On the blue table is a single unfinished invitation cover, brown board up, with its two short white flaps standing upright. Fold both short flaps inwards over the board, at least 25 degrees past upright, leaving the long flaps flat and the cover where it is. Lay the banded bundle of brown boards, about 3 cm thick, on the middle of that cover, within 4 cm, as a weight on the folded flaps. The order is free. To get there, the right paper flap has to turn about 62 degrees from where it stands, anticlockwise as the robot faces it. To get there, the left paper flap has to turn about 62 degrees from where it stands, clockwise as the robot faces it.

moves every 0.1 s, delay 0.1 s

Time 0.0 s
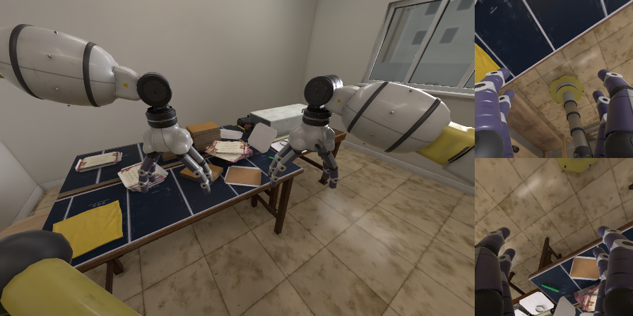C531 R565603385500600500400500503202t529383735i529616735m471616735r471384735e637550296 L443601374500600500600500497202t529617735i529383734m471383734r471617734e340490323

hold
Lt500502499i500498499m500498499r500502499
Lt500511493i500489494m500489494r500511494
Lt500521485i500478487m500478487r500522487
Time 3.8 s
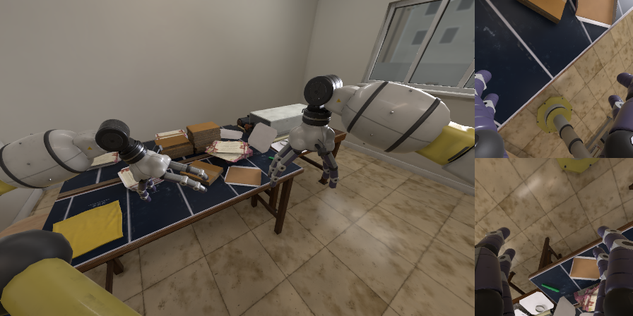C531 R565603385500600500400500503202t529383735i529616735m471616735r471384735e637550296 L433628393536591522593466486202t529647711i529352715m471352715r471648715e305584317

L511504508499500503500
L517505512499500504500
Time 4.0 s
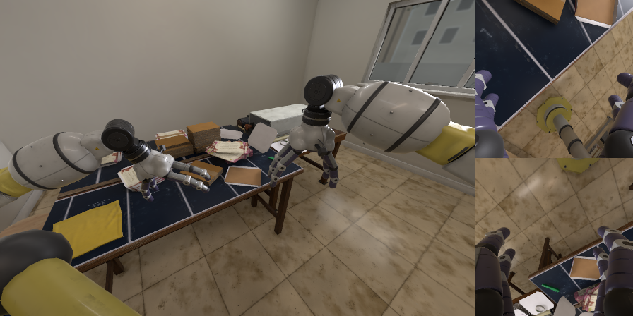C531 R565603385500600500400500503202t529383735i529616735m471616735r471384735e637550296 L435629394535591521594467486202t529647711i529352715m471352715r471648715e310591322

L524507517498500504500
L528508519498499505500
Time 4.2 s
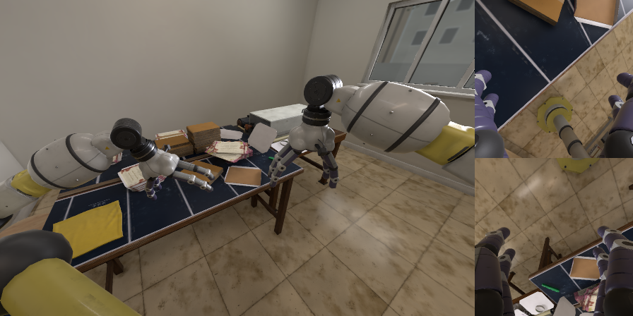C531 R565603385500600500400500503202t529383735i529616735m471616735r471384735e637550296 L440630398533592519594469486202t529647711i529352715m471352715r471648715e318599329

L533508524498499505500
L538509529497500506500
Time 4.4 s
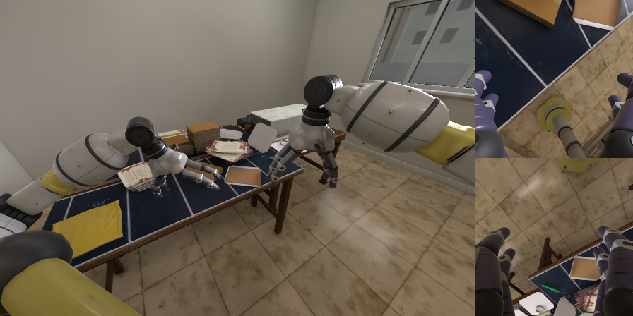C531 R565603385500600499400500503202t529383735i529616735m471616735r471384735e636550297 L447632403530594518595472487202t529647711i529352715m471352715r471648715e329606339

L540511530497500506500e557512543
L540511528498500506500e552504537
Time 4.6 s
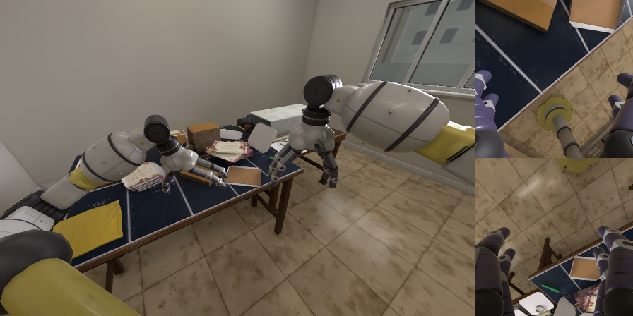C531 R565603385500600499400500503202t529383735i529616735m471616735r471384735e636550296 L455635409526596514596476488202t529647711i529352715m471352715r471648715e341609348

L538509526499500505500
L540510529499500505500
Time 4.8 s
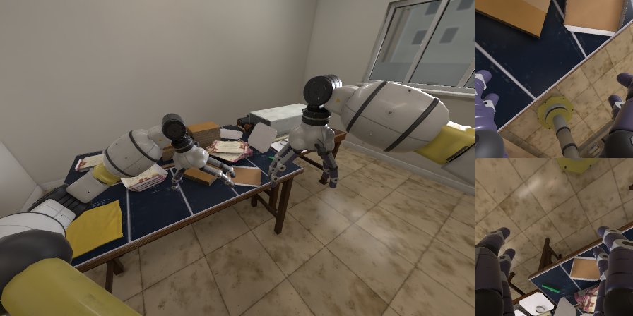C531 R565603385500600499400500503202t529383735i529616735m471616735r471384735e636550297 L465637416521597511597480488202t529647711i529352715m471352715r471648715e353610356

L542512532499499506500
L545513533499500506500
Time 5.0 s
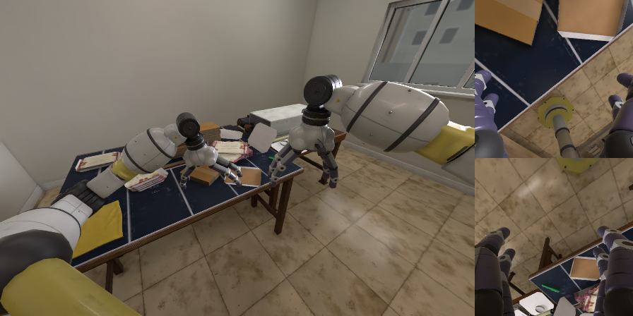C531 R565603385500600499400500503202t529383735i529616735m471616735r471384735e636550296 L472639421517598508598484488202t529647711i529352715m471352715r471648715e366610362

L545512533499500506500e551479526
L543511532499500506500e543463525
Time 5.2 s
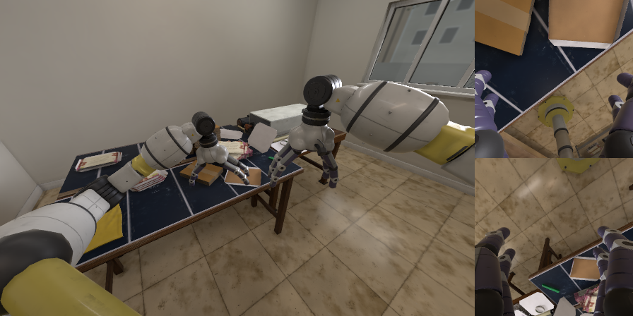C531 R565603385500600499400500503202t529383735i529616735m471616735r471384735e636550296 L482642428512599505599488488202t529647711i529352715m471352715r471648715e379606368

L542510533500500505500e542460522
L540510532500500504500e547473516
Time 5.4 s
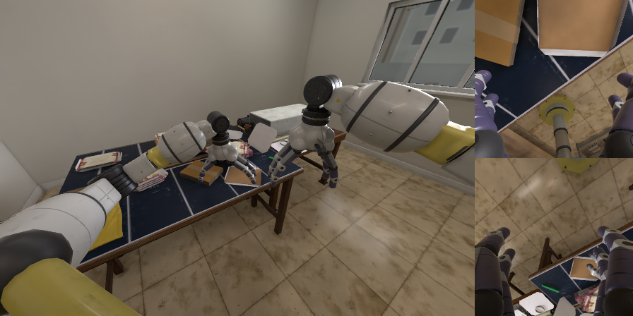C531 R565603385500600499400500503202t529383735i529616735m471616735r471384735e636550297 L491644435507600502599494488202t529647711i529352715m471352715r471648715e390596374

L538510531500500503500
L533510526501500503500
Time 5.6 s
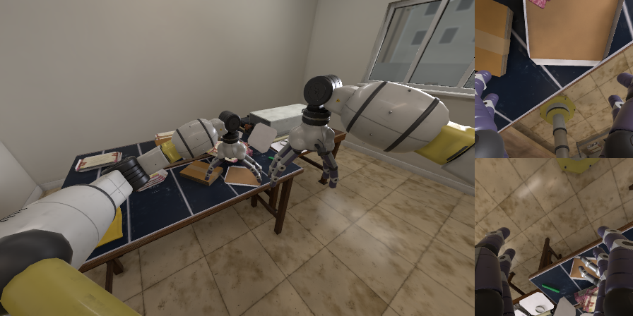C531 R565603385500600499400500503202t529383735i529616735m471616735r471384735e636550296 L499646441503600499599497487202t529647711i529352715m471352715r471648715e403592377

L527509520502500502500
L519506514503500501500
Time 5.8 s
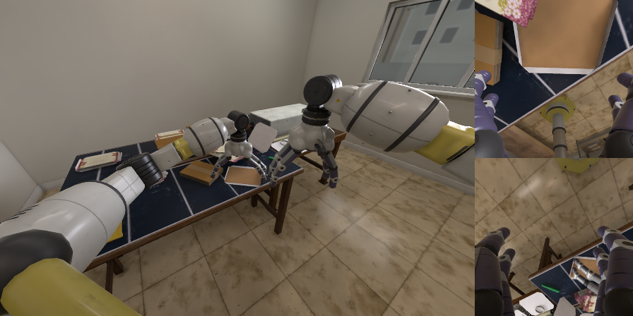C531 R565603385500600499400500503202t529383735i529616735m471616735r471384735e636550296 L505648446501600497599499487202t529647711i529352715m471352715r471648715e414589378

L512504510
L505502505503500500500
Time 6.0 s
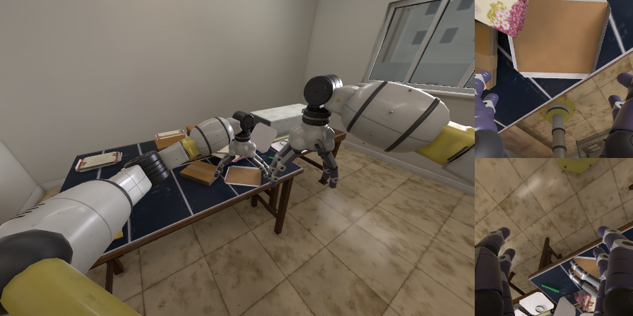C531 R565603385500600500400500503202t529383735i529616735m471616735r471384735e637550296 L508649448500600498599500487202t529647711i529352715m471352715r471648715e418588378

hold
hold
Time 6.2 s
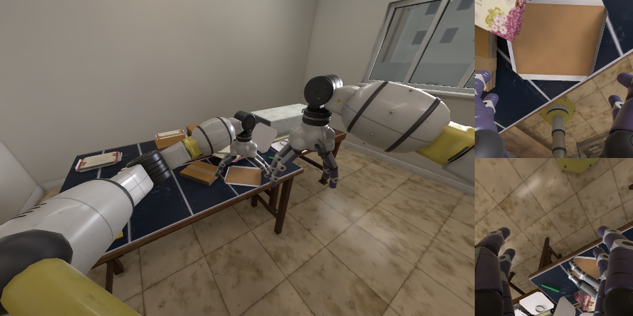C531 R565603385500600500400500503202t529383735i529616735m471616735r471384735e637550296 L508649448499600499599501487202t529647711i529352715m471352715r471648715e418588378

hold
hold
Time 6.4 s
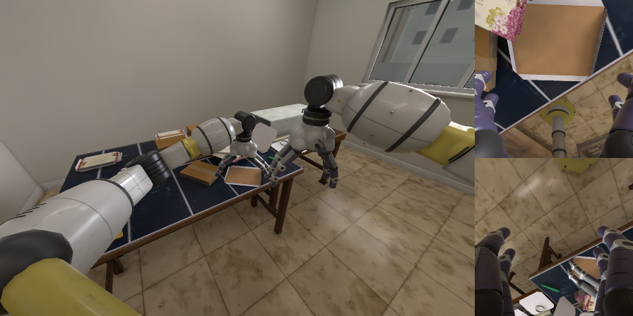C531 R565603385500600500400500503202t529383735i529616735m471616735r471384735e637550296 L508649448500600500599500487202t529647711i529352715m471352715r471648715e417589378

L500501501
L500501501
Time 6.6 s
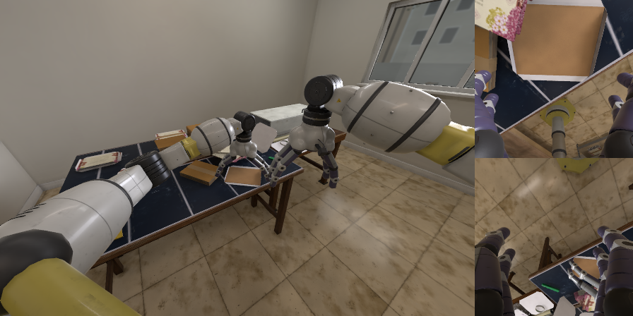C531 R565603385500600500400500503202t529383735i529616735m471616735r471384735e637550296 L508649449500600500599500487202t529647711i529352715m471352715r471648715e417589378

hold
hold
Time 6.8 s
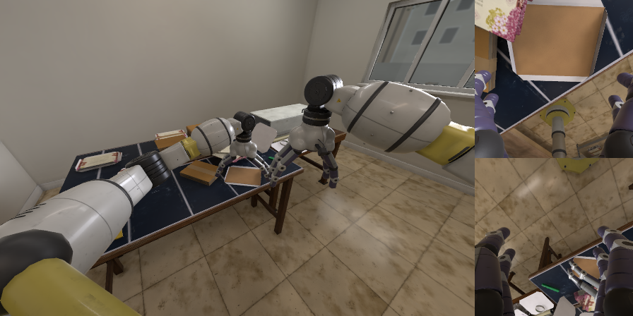C531 R565603385500600500400500503202t529383735i529616735m471616735r471384735e637550296 L508649449500600500599500487202t529647711i529352715m471352715r471648715e417589378

L500501500
L500506500
L499512500500501500500
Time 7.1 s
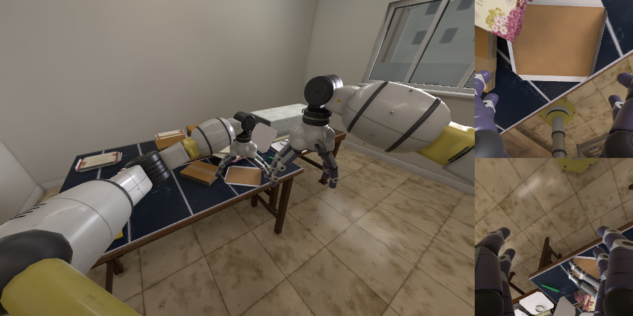C531 R565603385500600500400500503202t529383735i529616735m471616735r471384735e637550296 L508650449500600500599500487202t529647711i529352715m471352715r471648715e417589378

L498519501500502500500
L498521502
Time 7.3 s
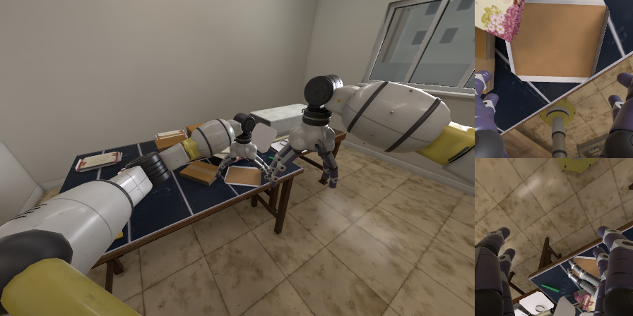C531 R565603385500600500400500503202t529383735i529616735m471616735r471384735e637550296 L508653449500600500599500486202t529647711i529352715m471352715r471648715e417591377

L499518501
L500512500
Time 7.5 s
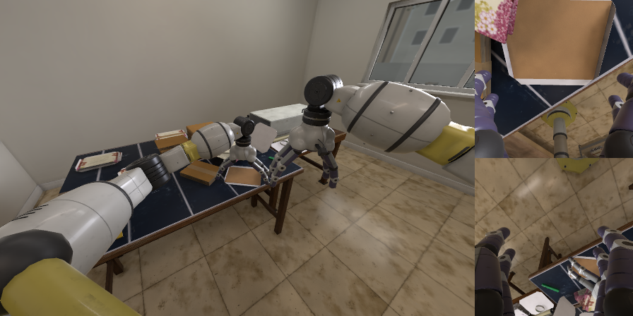C531 R565603385500600500400500503202t529383735i529616735m471616735r471384735e637550296 L507657449500600499599500485202t529647711i529352715m471352715r471648715e417593377

hold
hold
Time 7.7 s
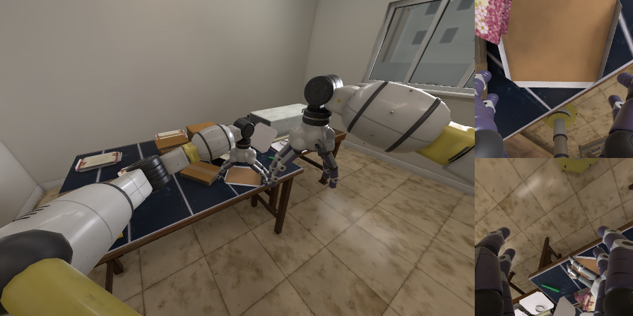C531 R565603385500600500400500503202t529383735i529616735m471616735r471384735e637550296 L507660449500600500599500485202t529647711i529352715m471352715r471648715e417593377

hold
L500500500500501500500
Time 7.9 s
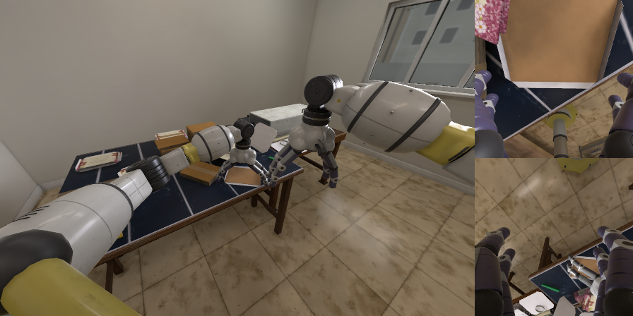C531 R565603385500600500400500503202t529383735i529616735m471616735r471384735e637550296 L507660449500600500599500485202t529647711i529352715m471352715r471648715e416593377

Lt500494506i500507503m500507503r500493503
L500500500t500488512i500513508m500513508r500487508
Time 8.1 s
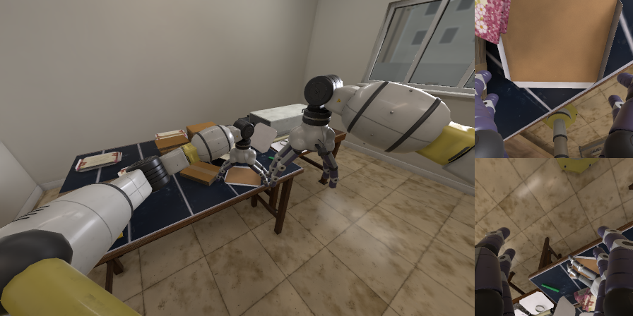C531 R565603385500600500400500503202t529383735i529616735m471616735r471384735e637550296 L507660449500600500599500484202t529647711i529352715m471352715r471648715e416593377

L500499500t500488511i500512508m500512508r500488508
L500498500t500488510i500510507m500510507r500490507
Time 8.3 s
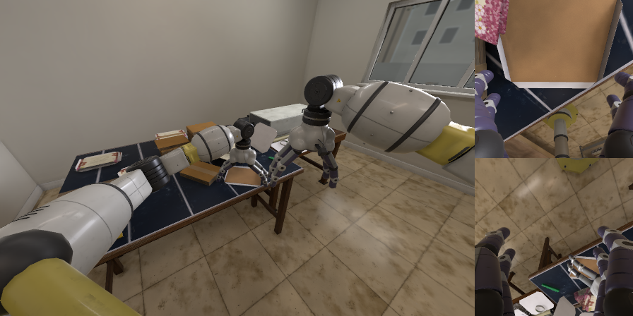C531 R565603385500600500400500503202t529383735i529616735m471616735r471384735e637550296 L507660449500600500599500484202t529638720i529361720m471361720r471639720e416593377

L500498500t500488508i500515510m500515510r500485510
Lt500489507i500514509m500514509r500486509
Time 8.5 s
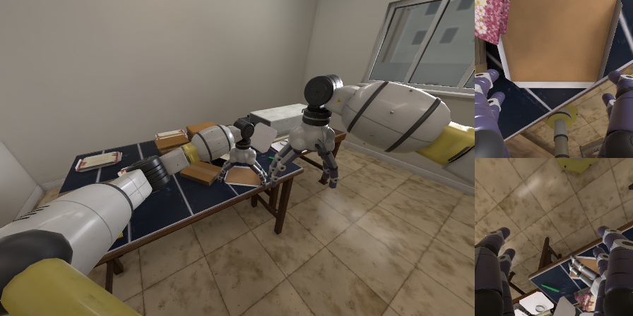C531 R565603385500600500400500503202t529383735i529616735m471616735r471384735e637550296 L507659449500600500599500484202t529631726i529366724m471366724r471634724e416593377

L499499500t500490506i500513508m500513508r500487508
L500498500t500492505i500504502m500513505r500487505
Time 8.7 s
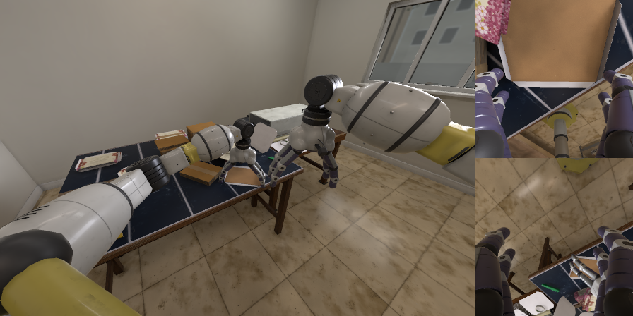C531 R565603385500600500400500503202t529383735i529616735m471616735r471384735e637550296 L507659449500600500599500484202t529624730i529376731m471376731r471624731e416593377

Lt500493504i500498499m500512503r500488503
L500499500t500494502m500510502r500490502
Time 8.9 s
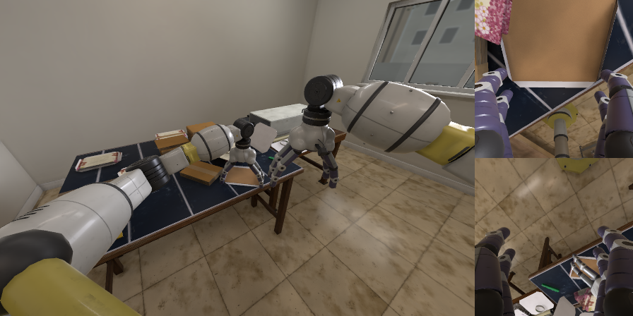C531 R565603385500600500400500503202t529383735i529616735m471616735r471384735e637550296 L507658449500600500599500484202t529619733i529379732m471384734r471616734e416593377

L500499500t500493500i500497498m500506500r500494500
Lt500492500m500504500r500496500
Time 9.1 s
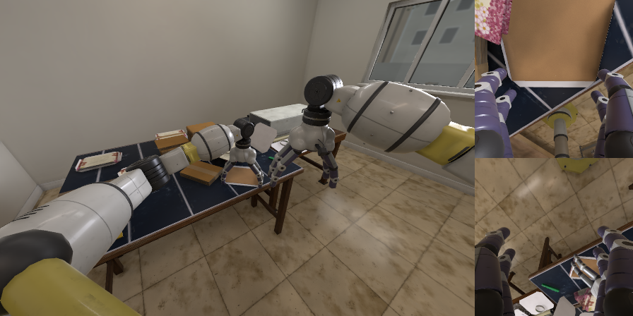C531 R565603385500600500400500503202t529383735i529616735m471616735r471384735e637550296 L507658449500600500599500484202t529615735i529376731m471390735r471610735e416593377

L500499500t500495500i500501501m500499500r500501500
Lt500494504i500519508m500517504r500483504
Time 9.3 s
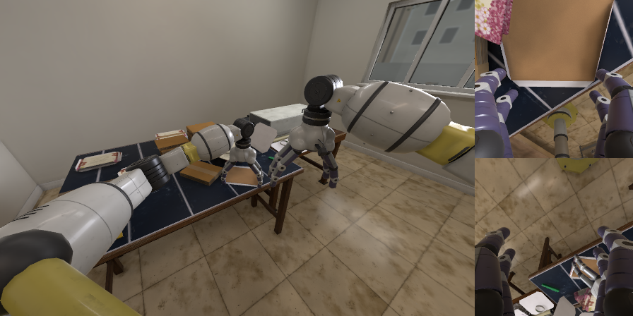C531 R565603385500600500400500503202t529383735i529616735m471616735r471384735e637550296 L507658449500600500599500484202t529610735i529376730m471393735r471607735e416593377

Lt500484505i500537511m500534505r500466505
Lt500481505i500539510m500538504r500462504
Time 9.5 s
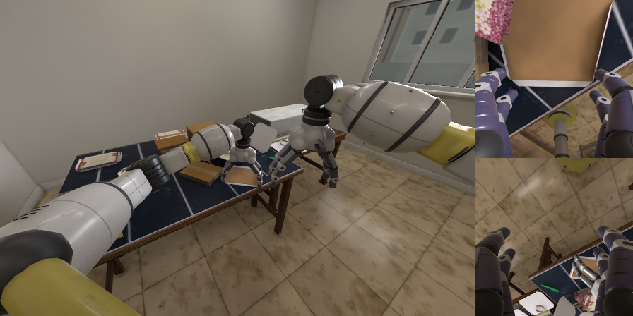C531 R565603385500600500400500503202t529383735i529616735m471616735r471384735e637550296 L507658449500600500599500484196t529607737i529385735m471400737r471600737e416593377

Lt500487502i500523506m500518502r500482502
Lt500490499i500515501m500505500r500495500
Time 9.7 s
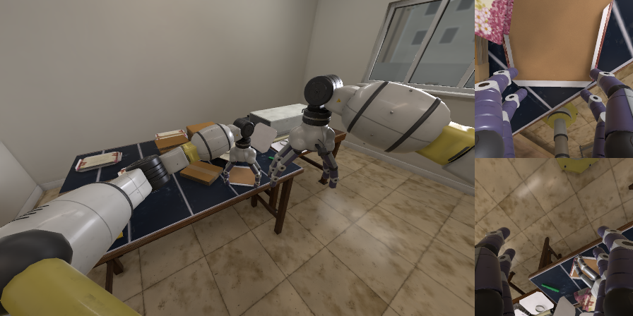C531 R565603385500600500400500503202t529383735i529616735m471616735r471384735e637550296 L507658449500600500599500484155t529592740i529412741m471426739r471574739e416593377

Lt500516494i500478492m500465495r500535495
Li500472490m500466495r500534495
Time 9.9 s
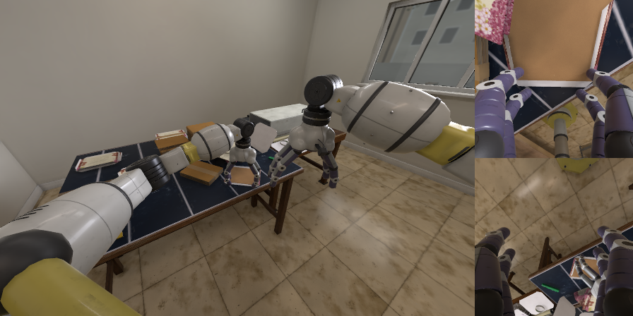C531 R565603385500600500400500503202t529383735i529616735m471616735r471384735e637550296 L507658449500600500599500484144t529588739i529418742m471426740r471574740e416592377

Li500476493
Lt500504499i500493498
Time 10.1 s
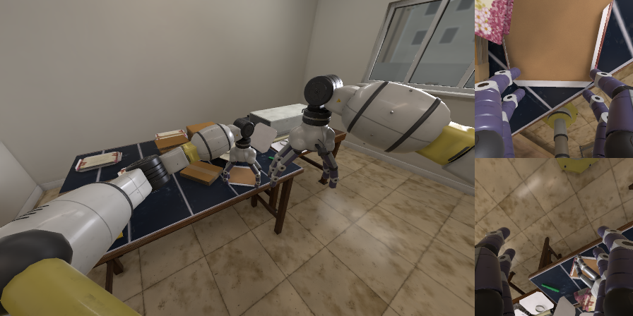C531 R565603385500600500400500503202t529383735i529616735m471616735r471384735e637550296 L507658449500600500599500484185t529605735i529395735m471398736r471602736e416593377

hold
hold
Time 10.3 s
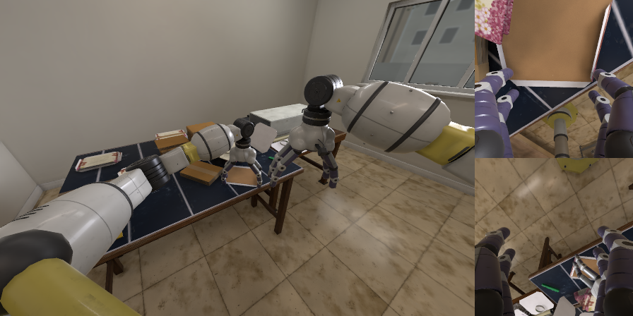C531 R565603385500600500400500503202t529383735i529616735m471616735r471384735e637550296 L507658449500600500599500484189t529607734i529392734m471394735r471606735e416593377

hold
Li500501500
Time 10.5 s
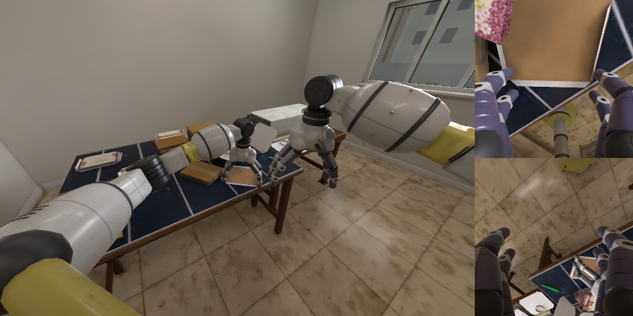C531 R565603385500600500400500503202t529383735i529616735m471616735r471384735e637550296 L507658449500600500599500484189t529607734i529393734m471394735r471606735e416593377

hold
hold
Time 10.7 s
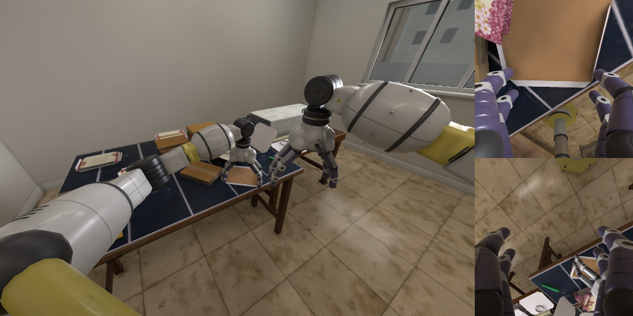C531 R565603385500600500400500503202t529383735i529616735m471616735r471384735e637550296 L507658449500600500599500484188t529607734i529393734m471394735r471606735e416593377

hold
hold
